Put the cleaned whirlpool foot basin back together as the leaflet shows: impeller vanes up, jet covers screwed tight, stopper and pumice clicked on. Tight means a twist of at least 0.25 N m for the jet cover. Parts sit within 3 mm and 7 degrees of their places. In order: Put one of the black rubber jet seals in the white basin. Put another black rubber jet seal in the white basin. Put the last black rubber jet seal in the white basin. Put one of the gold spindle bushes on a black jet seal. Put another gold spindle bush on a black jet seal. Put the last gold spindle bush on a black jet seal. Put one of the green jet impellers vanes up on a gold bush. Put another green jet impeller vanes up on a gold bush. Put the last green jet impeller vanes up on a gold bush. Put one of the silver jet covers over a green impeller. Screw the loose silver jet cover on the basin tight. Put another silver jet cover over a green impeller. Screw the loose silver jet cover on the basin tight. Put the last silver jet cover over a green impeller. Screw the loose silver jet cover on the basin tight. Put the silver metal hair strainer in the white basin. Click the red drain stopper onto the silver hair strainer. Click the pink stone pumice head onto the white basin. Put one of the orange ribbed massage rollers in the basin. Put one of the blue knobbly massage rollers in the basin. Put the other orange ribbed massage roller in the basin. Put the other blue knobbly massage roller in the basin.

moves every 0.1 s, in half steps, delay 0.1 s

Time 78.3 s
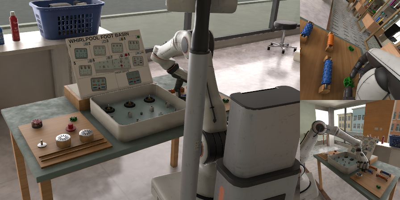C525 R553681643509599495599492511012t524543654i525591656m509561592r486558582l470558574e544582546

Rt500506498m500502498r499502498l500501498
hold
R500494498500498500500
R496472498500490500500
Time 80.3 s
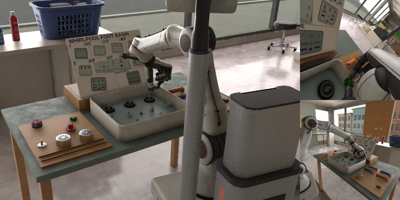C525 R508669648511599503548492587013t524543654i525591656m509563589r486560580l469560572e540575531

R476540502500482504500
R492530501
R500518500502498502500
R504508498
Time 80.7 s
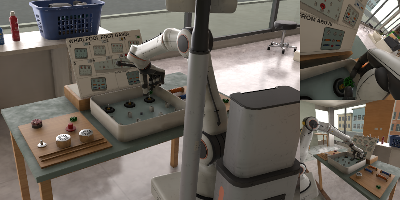C525 R503676649510599504538493592013t524543654i525591656m509563589r486560580l469560572e539576532

R504504498
R502500500500500502500
hold
hold
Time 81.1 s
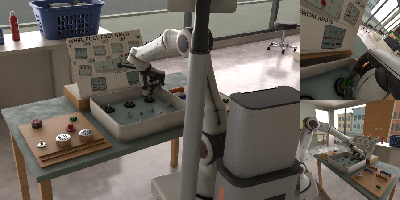C525 R503677649509599504538492592013t524543654i525591656m509563589r486560580l469560572e539576532

hold
R504500498
R504502498
R502504498
R502506498
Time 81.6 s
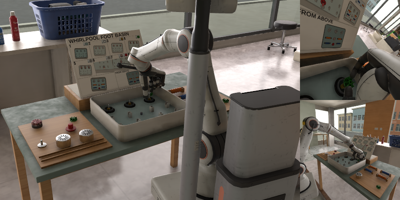C525 R503678649509599504538492592013t524543654i525591656m509563589r486560580l469560572e539576532

R502508500
R502510500
R502512498
R502510498
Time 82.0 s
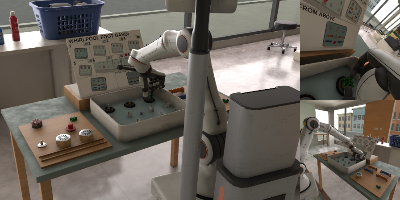C525 R504681649509599504538493592013t524543654i525591656m509563589r486560580l469560572e538576533

R502506498
hold
hold
hold
Rt500503499i500497499
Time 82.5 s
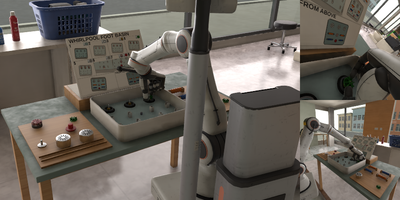C525 R504682649509599504538492592013t524543654i525591656m509563589r486560580l469560572e538577533

Rt500499500i500499500
R502496500i500501500
R502492500t500498500i500502500
R504472498t500498500i500502500
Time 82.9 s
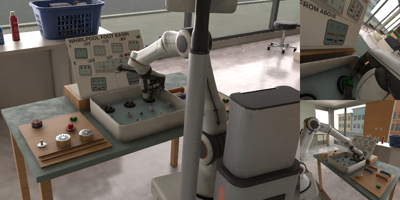C525 R504681649509599504538492592016t524541654i525592657m509563589r486560580l469560572e538577533

R510448497t500497500i500503500
R532430500i500503500m500499505r500498503l500499502
R558426504500500502500t500498500m500498510r500498509l501497507
R583440506m500498510r500498508l501498505
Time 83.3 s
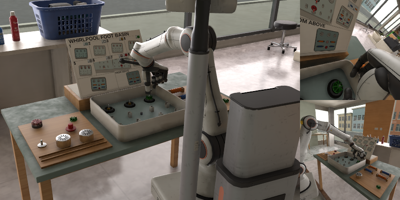C525 R508670649509599505538492592020t524538654i525596657m509562593r486559582l469559574e541575530

R597458505500502502500m500500509l501498508
R607478507i499500500m500501506r500500503
R611486506r500500503l501498504
R609496504502502502500m500500502r500500503l501500502
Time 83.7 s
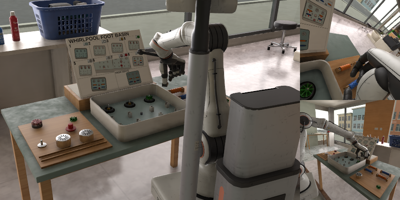C525 R533662651507600505538493592021t524537654i524596657m509562604r486557590l469555583e551571522

R611498504t500497501i500502500r500500503l501500502
R611500504i500503500r500500503
R609502506502502500500
R609504506
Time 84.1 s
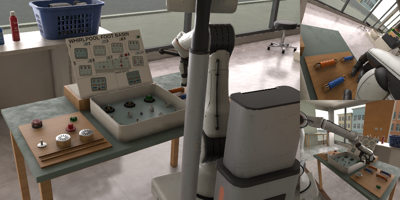C525 R554662653506600505539493592024t524535655i524598657m509562605r486557593l470555585e555570519

R607506505502502500500
R609510504502502502500
R607516507
R605524507
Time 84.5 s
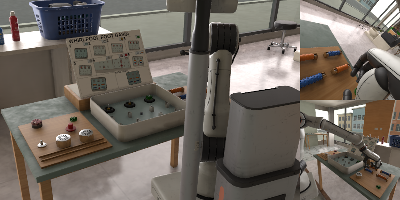C525 R580665655503600506540493591025t524534655i524599657m509562605r486557594l470555585e559571521

R603534505502502500500
R590546504
R576560503502502500500
R548564501
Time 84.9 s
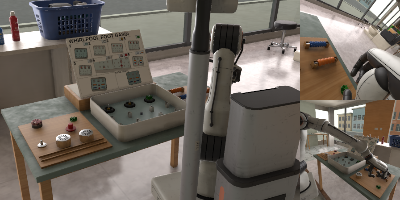C525 R599673656503600506540493591025t524534655i524599657m509562605r486557594l470555585e563572526

R524560498
R506538500
R500518500
R498506498
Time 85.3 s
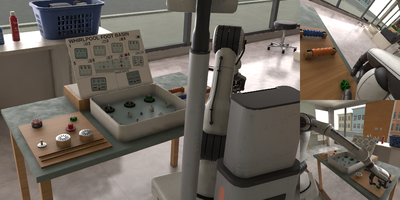C525 R604684656503600507541493591025t524534655i524599657m509562605r486557594l470555585e567574532

hold
hold
hold
hold
R500508500
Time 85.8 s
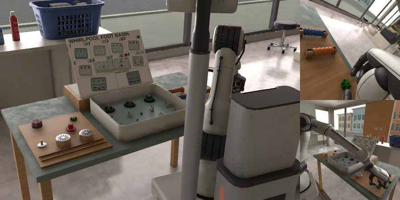C525 R604685656503600507541493591025t524534655i524599657m509562605r486557594l470555585e567575533

R500516502
R500518502
R500510500
R500504498
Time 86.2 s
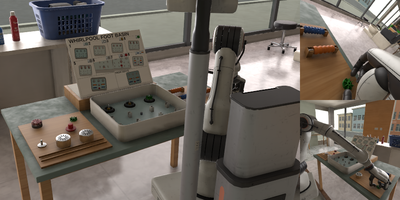C525 R604688657503600507541493591025t524534655i524599657m509562605r486557594l470555585e567575534

Rt500505500i500497500
R500502498t501511500i501491500
Rt500513500i501488500
Rt500499499i500499499
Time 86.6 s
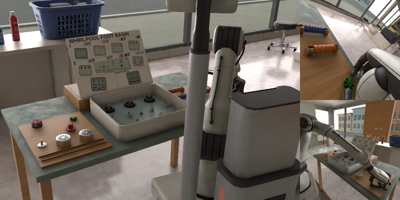C525 R604689657503600507541493591018t524539655i524595657m509562605r486557594l470555585e567575535

Rt500499499i500499498m500500498r500500498l500500498
Rt501501498i501497497m500499495r500500496l501500496
Rt501503499r500500496
R500494498t501505499i501495499m500500495r500500496l501501496
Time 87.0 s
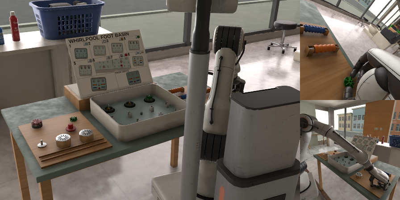C525 R604689657503600507541493591014t524541654i524592656m509561603r486557592l470555583e567575535

R500486500m500500495r500500496l501501496
R500478500t500505499m500500496r500501496
R500472498i500495499m500500496r500501496l500501497
R500468498t500506499m500500496r500501496l500501497
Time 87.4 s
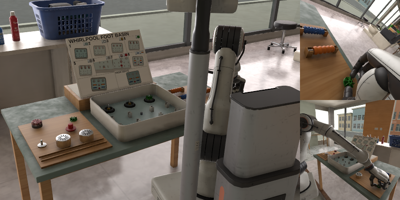C525 R604687657503600507541493591013t524542654i525591656m509561596r486557586l470556578e567575534

R500468498m500500496r500501496l500501497
R500480498t501506498i501494498m500501497r499501497l500501497
hold
Rm500502498r499502498l500501498
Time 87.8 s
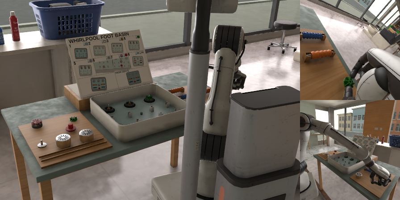C525 R604681657503600507541492591013t524543654i524591657m509561591r486558582l470558574e566574531

hold
R496492498
R484470495
R467448492
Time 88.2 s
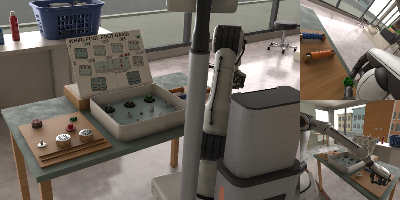C525 R603679656503600507541493591013t524543654i524591657m509563590r485560580l469559572e566573530

R437442486500502500500
R413452484
R400466481500502500500
R394478479
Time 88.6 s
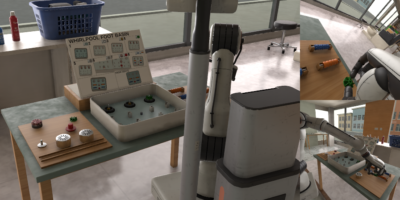C525 R588669654503600508542492590013t524543654i524591657m509563590r485560580l469559572e561571523

R390484480
R392488479498502502500
R392492479
R390496480498502502500
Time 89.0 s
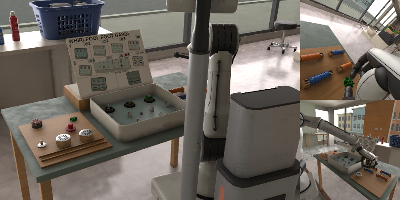C525 R562665649503600508544491589013t524543654i524591657m509563590r485560580l469559572e556569515

R388498478
R390498478498502500500
R392500479
R390502480498502502500
